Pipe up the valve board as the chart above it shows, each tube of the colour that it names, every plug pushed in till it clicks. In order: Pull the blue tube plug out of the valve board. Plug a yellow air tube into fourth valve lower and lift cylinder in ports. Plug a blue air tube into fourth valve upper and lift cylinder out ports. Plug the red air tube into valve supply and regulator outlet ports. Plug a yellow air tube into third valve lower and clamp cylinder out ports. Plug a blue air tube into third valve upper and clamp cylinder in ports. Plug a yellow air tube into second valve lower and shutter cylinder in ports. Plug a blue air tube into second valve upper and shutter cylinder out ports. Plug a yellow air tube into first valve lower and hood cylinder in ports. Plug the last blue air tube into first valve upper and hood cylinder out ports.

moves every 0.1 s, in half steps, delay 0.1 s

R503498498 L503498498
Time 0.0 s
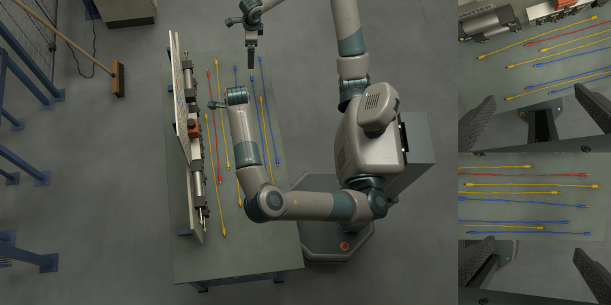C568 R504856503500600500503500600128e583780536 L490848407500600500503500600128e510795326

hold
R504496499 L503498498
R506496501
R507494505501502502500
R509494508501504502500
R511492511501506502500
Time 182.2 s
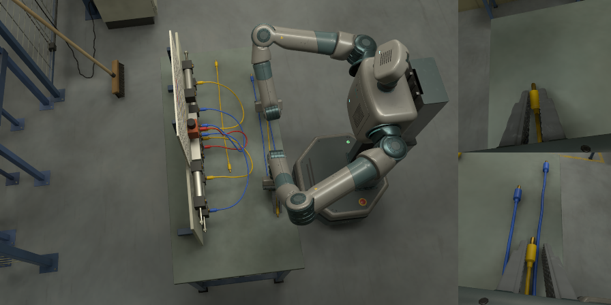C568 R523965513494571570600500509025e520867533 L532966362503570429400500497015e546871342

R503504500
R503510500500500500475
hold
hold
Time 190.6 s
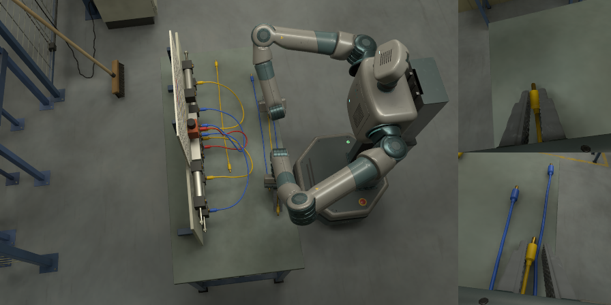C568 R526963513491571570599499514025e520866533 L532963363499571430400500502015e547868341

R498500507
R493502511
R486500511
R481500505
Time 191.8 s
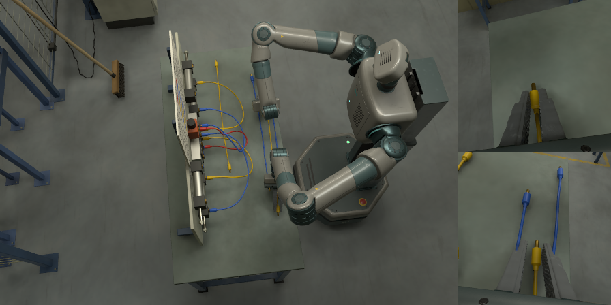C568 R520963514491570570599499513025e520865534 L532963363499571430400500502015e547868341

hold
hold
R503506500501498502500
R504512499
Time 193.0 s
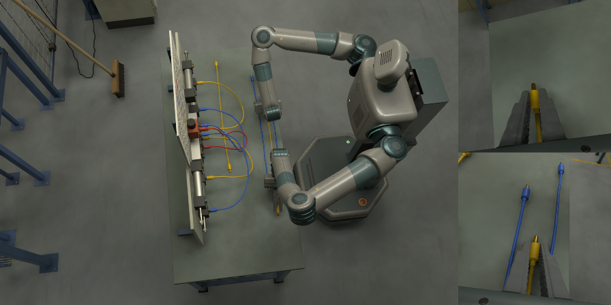C568 R521966513489570571599500515014e520868533 L532963363499571430400500502015e547868341

hold
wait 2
R500466500500498500500 L500464503500502500500
R500430497500494500500 L499430506498506501500
R502398496500492500500 L499404508498508501500e515430493
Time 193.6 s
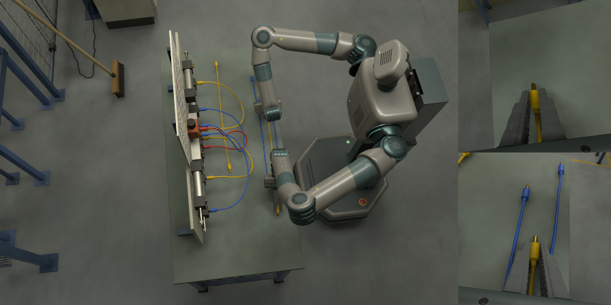C568 R521965513489570571599500515014e520867533 L532962363499571430400500502015e547867341

R505388496502492499500e517416509 L502396509500508500500e518426496
R502388496503492498500 L502394509500508500500e522424495
R501388494503492498500 L501394507499508498500e523426497
R501388494503492498500e527412502 L499394508499506498500e524408511
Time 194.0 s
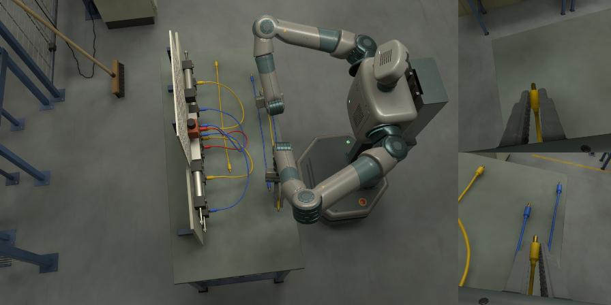C568 R521946512486570570598499521014e523850535 L532944365495571430400500508015e551852340

R501388494503492498500e535396493 L500394510499506498500e527402515
R501388494502492499500e539396492 L500394510498506501500e531408511
R502390493502492499500e540408499 L502396509498508501500e535422503
R503392490503490500500e542414498 L501398507500510500500e538424503
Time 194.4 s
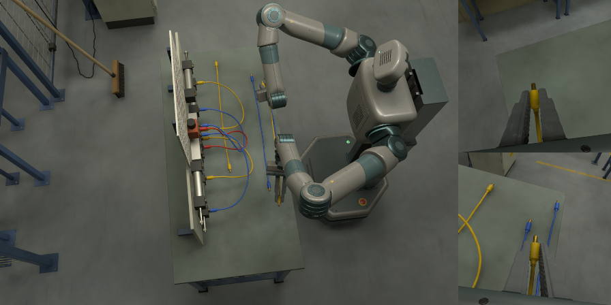C568 R520930511483569570597498525014e528837535 L531928366492571430401500511015e555840341

R500398487504488499500e547408486 L501402507500512500500e544414511
R500412477506482498500e543418471 L498414504500518500500e546422507
R503428465506474495500e533440464 L497426502498526501500
R502446450508466494500e521460455 L497440500498534501500
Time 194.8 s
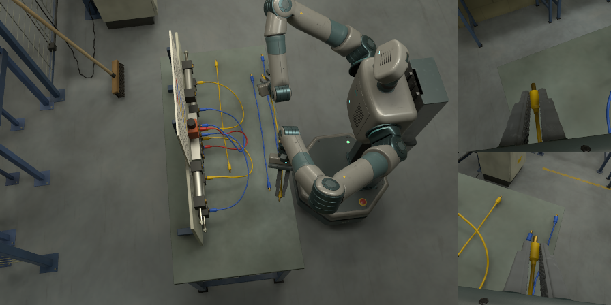C568 R520913509479568570595497532014e535822534 L531912367487571431402500518015e563826342

R501460440509458493500e523458441 L494448499498540501500
R499466434512456493500e527454428 L493454498498542501500
R501470433512454493500e526458433 L493456498500544500500
R501470430509454493500e521470445 L494456499500544500500
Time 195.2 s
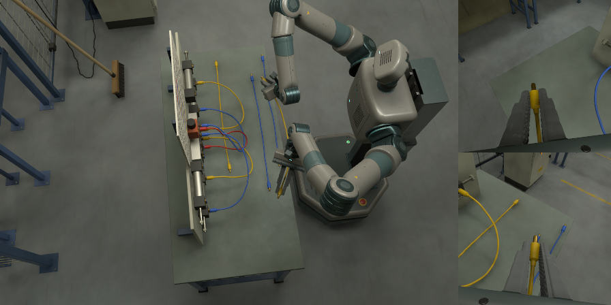C568 R520905500466566567585491551014e540814525 L530903367472570435408500539015e571820337

R498470430509454493500 L492458499500544500500
R486474427509454493500 L482458499498544501500
R471478424509454493500 L466458499498544501500
R448482414509456493500 L446458496498542501500e545534441
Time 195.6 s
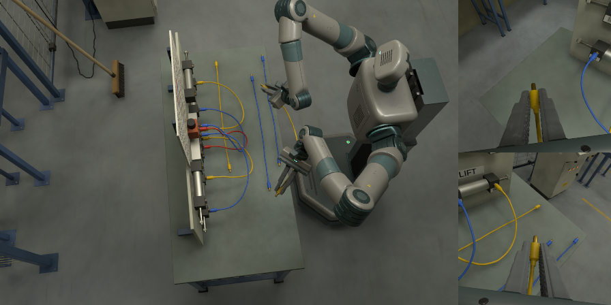C568 R519900488452563561568484571014e543809516 L528896366457570444421500561015e581819328

R428486409508456494500 L427460494498542501500e538540445
R413490403508456494500 L413460492498542501500e533542451
R406492401508456494500 L406460490498542501500e531536458
R404490400508456494500 L404458491500542503500e526534465
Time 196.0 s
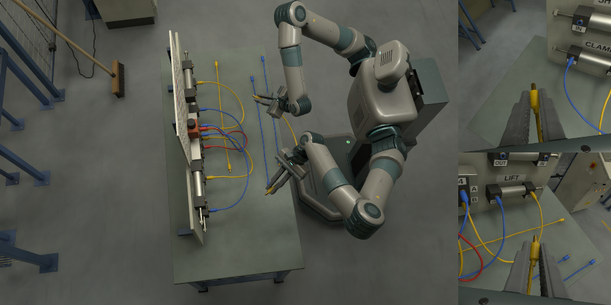C568 R507898470440563549545476586014e541812509 L515890364443570457440500580015e590826318

R404492400508456494500 L404458491500540503500e521530468
R404492400509456495500 L405460493500540503500e515530473
R405498402508458497500e475542471 L408462493500540503500e510528480
R411514407508460497500e471550469 L414468494500538503500e505526483
